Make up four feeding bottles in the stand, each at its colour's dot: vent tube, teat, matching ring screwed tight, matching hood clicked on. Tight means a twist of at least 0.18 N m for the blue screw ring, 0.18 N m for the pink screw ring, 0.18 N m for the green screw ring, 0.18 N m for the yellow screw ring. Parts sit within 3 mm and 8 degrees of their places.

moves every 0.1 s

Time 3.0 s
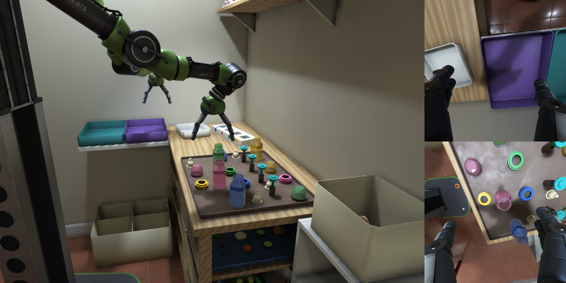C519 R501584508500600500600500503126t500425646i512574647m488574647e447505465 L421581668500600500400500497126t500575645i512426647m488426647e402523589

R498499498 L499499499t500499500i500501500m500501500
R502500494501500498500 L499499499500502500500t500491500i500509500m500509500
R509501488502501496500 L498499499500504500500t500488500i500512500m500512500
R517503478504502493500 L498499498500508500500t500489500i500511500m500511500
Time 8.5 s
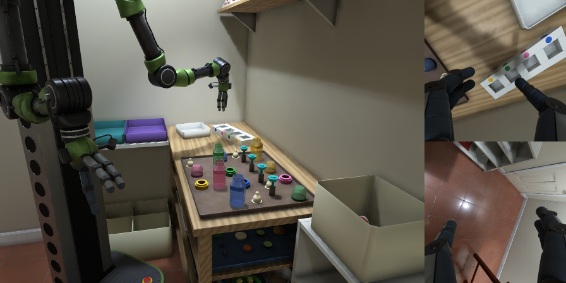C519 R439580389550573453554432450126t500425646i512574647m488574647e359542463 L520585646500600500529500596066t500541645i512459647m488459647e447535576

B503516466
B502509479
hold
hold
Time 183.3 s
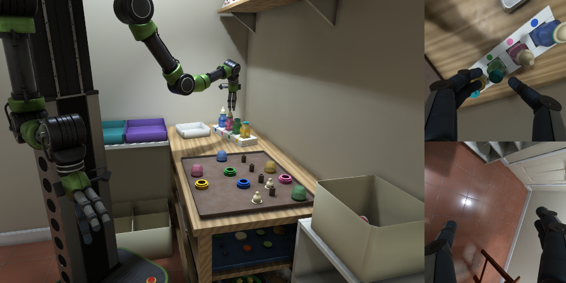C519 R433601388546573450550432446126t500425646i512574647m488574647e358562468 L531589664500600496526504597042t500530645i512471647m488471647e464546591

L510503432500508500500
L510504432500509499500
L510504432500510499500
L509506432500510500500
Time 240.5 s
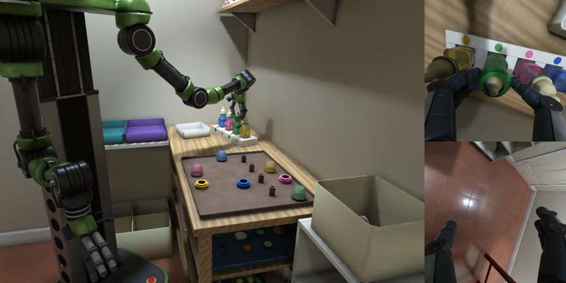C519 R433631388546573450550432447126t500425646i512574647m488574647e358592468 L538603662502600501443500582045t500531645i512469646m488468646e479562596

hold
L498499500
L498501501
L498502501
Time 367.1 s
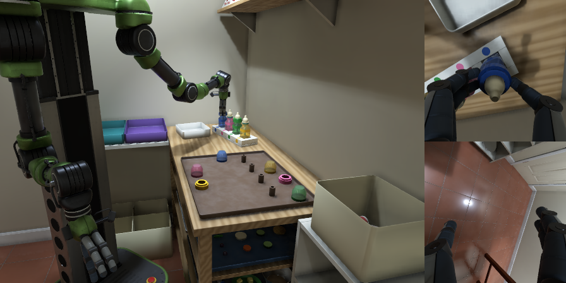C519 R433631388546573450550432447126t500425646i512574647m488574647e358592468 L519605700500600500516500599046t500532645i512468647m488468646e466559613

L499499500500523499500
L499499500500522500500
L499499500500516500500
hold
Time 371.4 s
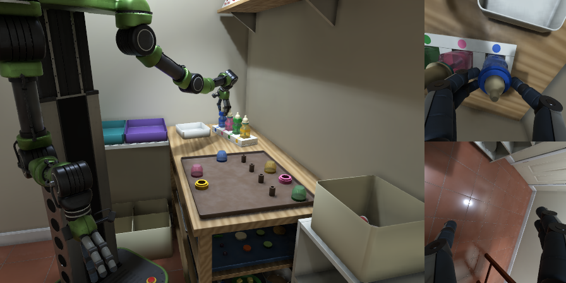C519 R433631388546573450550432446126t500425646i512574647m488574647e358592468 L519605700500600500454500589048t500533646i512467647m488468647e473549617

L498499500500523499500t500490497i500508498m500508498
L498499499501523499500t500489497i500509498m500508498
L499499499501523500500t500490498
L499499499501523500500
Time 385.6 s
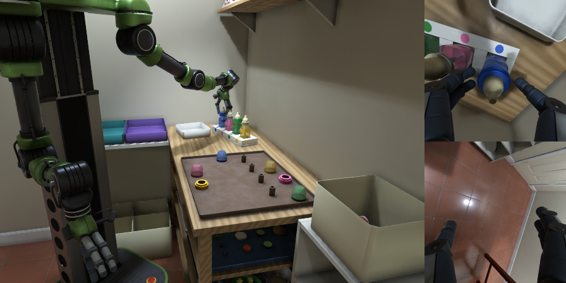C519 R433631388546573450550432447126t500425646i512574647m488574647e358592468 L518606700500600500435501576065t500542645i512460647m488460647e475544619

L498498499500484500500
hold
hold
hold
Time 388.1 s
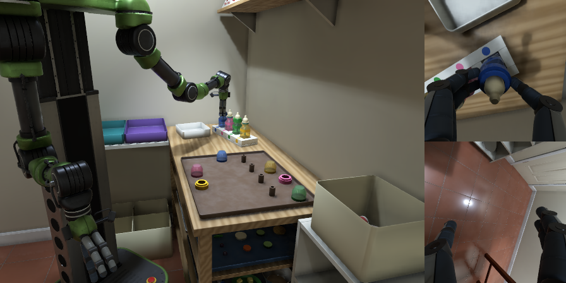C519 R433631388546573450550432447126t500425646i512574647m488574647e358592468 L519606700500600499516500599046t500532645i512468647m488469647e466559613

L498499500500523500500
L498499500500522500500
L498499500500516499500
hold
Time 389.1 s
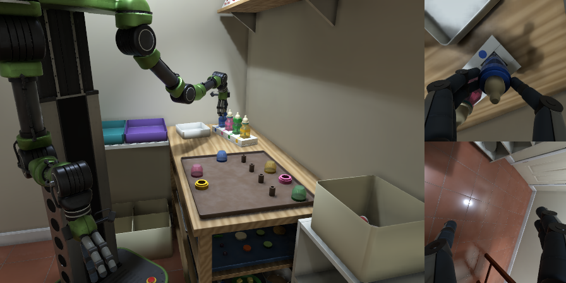C519 R433631388546573450550432447126t500425646i512574647m488574647e358592468 L519606700500600499538500593047t500532645i512468647m488469647e464561613

L499499499500485500500t500502500i500498500m500498500
L499499499500480500500t500503500i500497500m500497500
L499499499500478500500t500504500i500496500m500496500
L499499499500477500500t500508500i500493500m500492500
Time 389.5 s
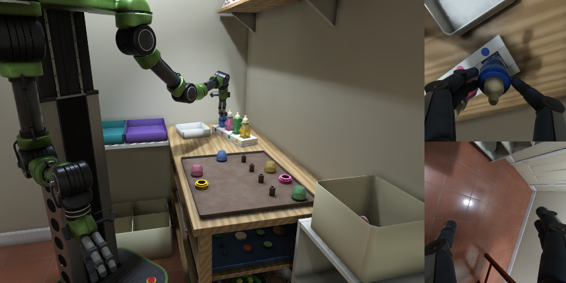C519 R433631388546573450550432447126t500425646i512574647m488574647e358592468 L519606700500600499517501599054t500536645i512464647m488465647e465560613

L498499500501477500500
L498499499501476501500
L499499499501477501500
L499499499500477500500
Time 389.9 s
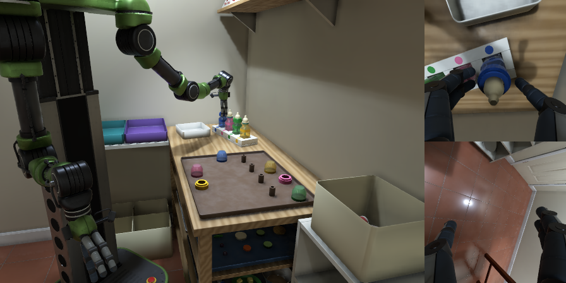C519 R433631388546573450550432447126t500425646i512574647m488574647e358592468 L518606700500600500490500599065t500542645i512460647m488459647e468557613

L498500499500477500500
L498499500500477500500
L498499500500477500500
L498499500500477500500
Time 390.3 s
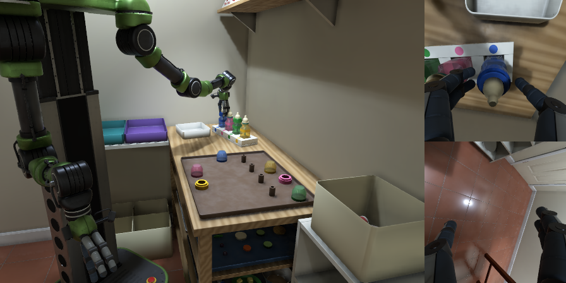C519 R433631388546573450550432447126t500425646i512574647m488574647e358592468 L518606700500600500464500593065t500542645i512459647m488459647e471553615

L499499499500477501500
L499499499500477501500
L499498499500477500500
L498498500500476500500
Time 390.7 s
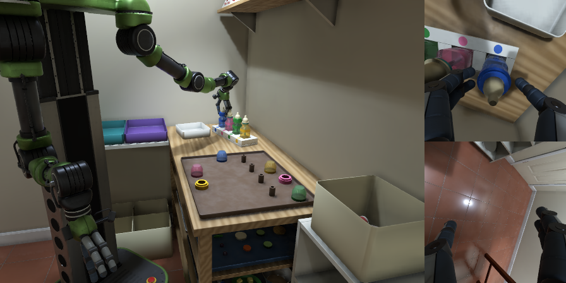C519 R433631388546573450550432447126t500425646i512574647m488574647e358592468 L518606700500600500443500582065t500542645i512459647m488459647e475546618

L498498500500478500500
L498498499500484500500
hold
hold
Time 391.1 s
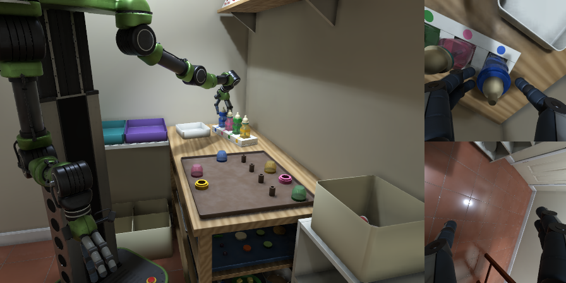C519 R433631388546573450550432447126t500425646i512574647m488574647e358592468 L518606700500600500427500569065t500542645i512459647m488459647e477539621

hold
hold
Lt500496500i500504500m500504500
L499499500t500495500i500505500m500505500
L499499500500501500500t500495500
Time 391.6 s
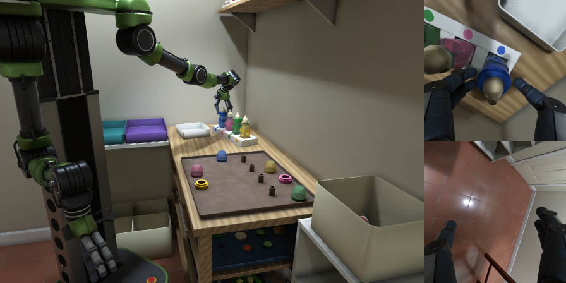C519 R433631388546573450550432447126t500425646i512574647m488574647e358592468 L518606700500600500427500568059t500538645i512463647m488462647e477538621

L499499500500502500500t500495500i500505500m500505500
L498499499500508500500t500495500i500505500m500505500
L498499499500515500500t500495500i500505500m500505500
L498499499500520500500t500495500i500505500m500505500
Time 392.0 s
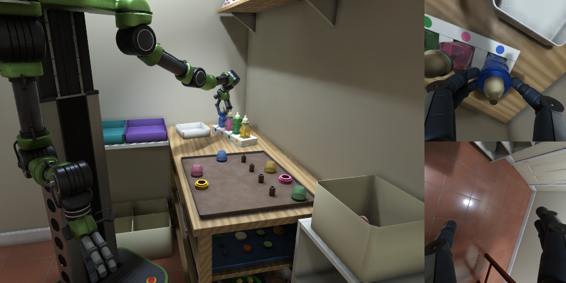C519 R433631388546573450550432447126t500425646i512574647m488574647e358592468 L518606700500600500435500576049t500533645i512467647m488467647e476541620

L498499500500522500500t500495500i500501500m500505500
L498499500500523500500t500499500m500501500
L498499500500523500500t500496499i500504499m500503499
L498499500500523500500t500493498i500508498m500506498
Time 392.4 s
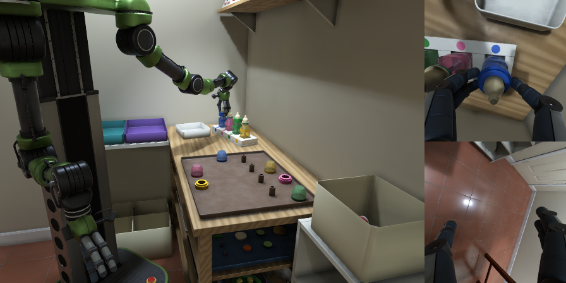C519 R433631388546573450550432447126t500425646i512574647m488574647e358592468 L518606700499600500457500590047t500532645i512467647m488468647e473549616

L499499500500523499500t500490497i500510498m500508498
L499499500500523499500
L499499500501523499500m500508499
L499499500501523500500
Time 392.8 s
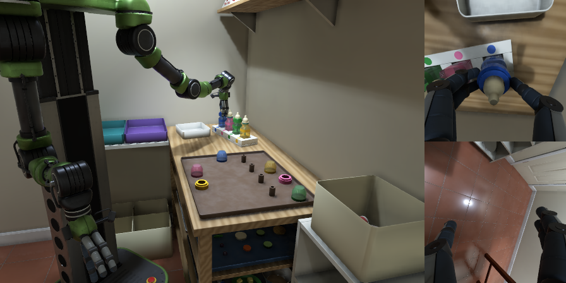C519 R433631388546573450550432447126t500425646i512574647m488574647e358592468 L518606700500600500482500598046t500531645i512468646m488469646e470555614

L499499500501523500500
L499499500500523500500
L498498500500523499500
L498499500500524499500
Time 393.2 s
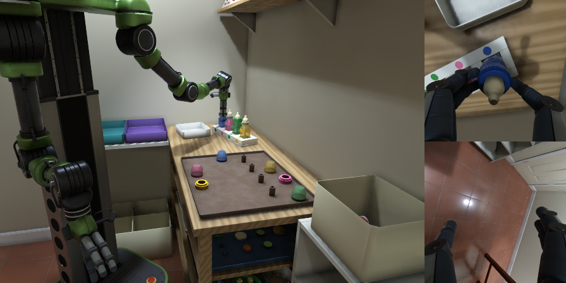C519 R433631388546573450550432447126t500425646i512574647m488574647e358592468 L519607700500600500509500600046t500531645i512468646m488469646e467558613

L499499500500524499500
L499499500500523500500
L499499500501522500500
L499499500501516500500
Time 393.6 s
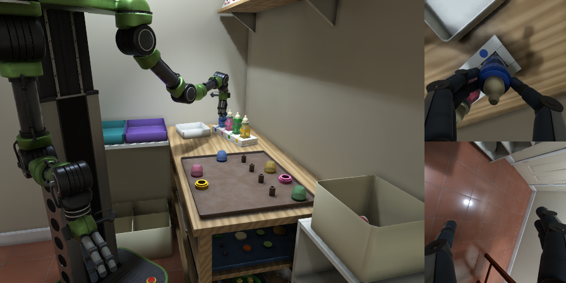C519 R433631388546573450550432447126t500425646i512574647m488574647e358592468 L519607700499600500532501595046t500531645i512468646m488469646e464560613

hold
L499499500500500500500
hold
hold
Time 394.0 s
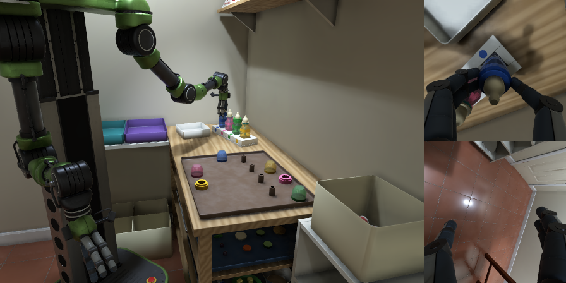C519 R433631388546573450550432447126t500425646i512574647m488574647e358592468 L519607700499600500536500593046t500531645i512468647m488469646e464560613

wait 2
Lt500492499m500507499
L499499499500498500500t500496500i500504500m500503500
L498498499500492500500t500501500i500499500m500499500
L498498499500484499500t500502500i500498500m500498500
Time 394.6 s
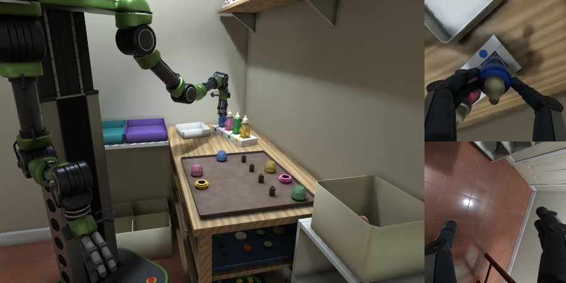C519 R433631388546573450550432447126t500425646i512574647m488574647e358592468 L519606700499600500533501594047t500532645i512467647m488468647e464560613

L498498499501479499500t500503500i500497500m500497500
L498498498501476499500t500504500i500496500m500496500
L498498498500475500500t500508500i500493500m500492500
L498498499500475500500
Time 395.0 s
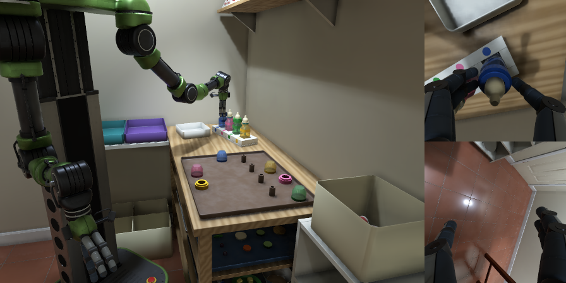C519 R433631388546573450550432447126t500425646i512574647m488574647e358592468 L518606699500600500508500600056t500537645i512463647m488464647e466559612

L498498499500476500500m500495500
L498498500500477500500
L498498500500484500500
L498499500500491500500
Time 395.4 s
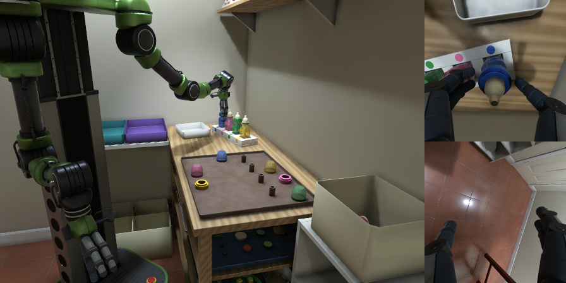C519 R433631388546573450550432447126t500425646i512574647m488574647e358592468 L518606699501600500484500599065t500541645i512459647m488459647e469556613

hold
hold
hold
Lt500496501i500504500m500504500
Lt500495501i500505500m500505500
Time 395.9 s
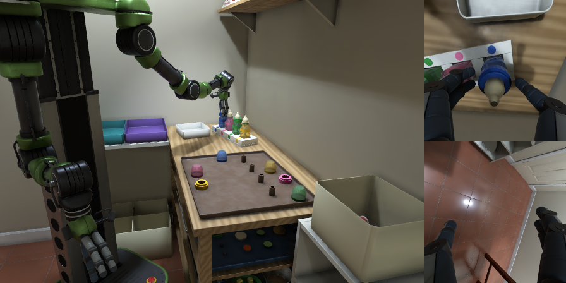C519 R433631388546573450550432447126t500425646i512574647m488574647e358592468 L518606699500600500479500598064t500541645i512459647m488460647e469556614

Lt500495500
Lt500495500i500505500m500505500
Lt500495500i500505500m500505500
Lt500495500i500505500m500505500
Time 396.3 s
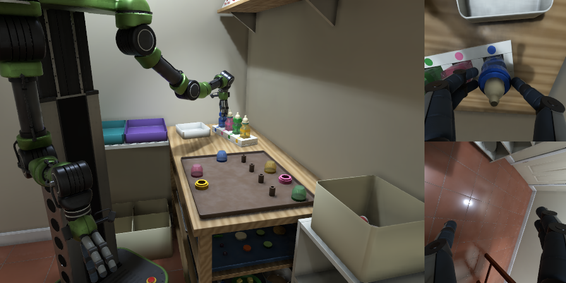C519 R433631388546573450550432447126t500425646i512574647m488574647e358592468 L518606699500600500479500598052t500535646i512465647m488466647e469556614

Lt500495500i500505500m500505500
Lt500500499i500505500m500501500
L499500499t500499500i500501500
Lt500492498i500505499m500506499
L499501499t500484496i500510497m500511497
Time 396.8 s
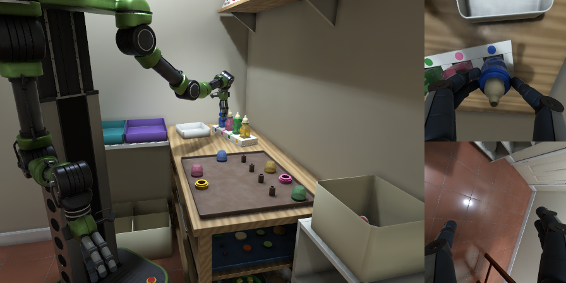C519 R433631388546573450550432447126t500425646i512574647m488574647e358592468 L518606699500600500479500598048t500533645i512469647m488467647e469556613

L499502500t500479494i500514496m500515496
L499502500t500481495
Li500514497m500515497
hold
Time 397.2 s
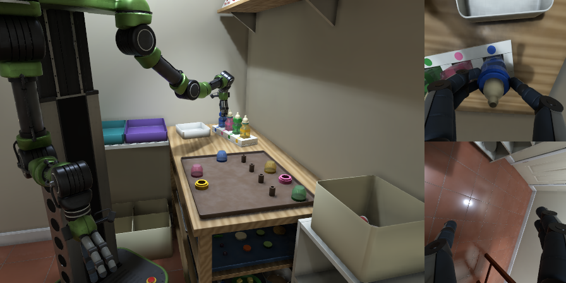C519 R433631388546573450550432447126t500425646i512574647m488574647e358592468 L518607699501600500479500598045t500531645i512470646m488468646e469556614

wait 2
L499501499500501500500
L499501499500503500500
L499501499500504500500
L499501499500505500500
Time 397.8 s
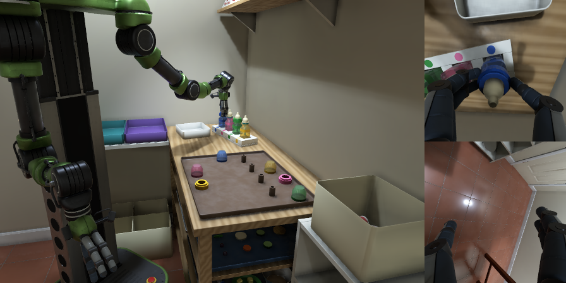C519 R433631388546573450550432447126t500425646i512574647m488574647e358592468 L518607699500600500482500598045t500531645i512470646m488468646e469556613

L498501499500505500500
L498501499500505500500
L498501499500505500500
L499501499500506500500
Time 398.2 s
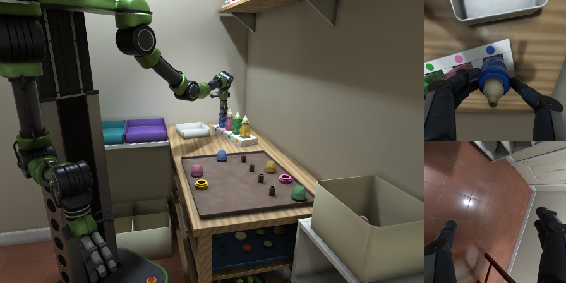C519 R433631388546573450550432447126t500425646i512574647m488574647e358592468 L518606699500600500488500599045t500531645i512470646m488468646e468557613

hold
L499502500500504500500
hold
L499501500500502500500
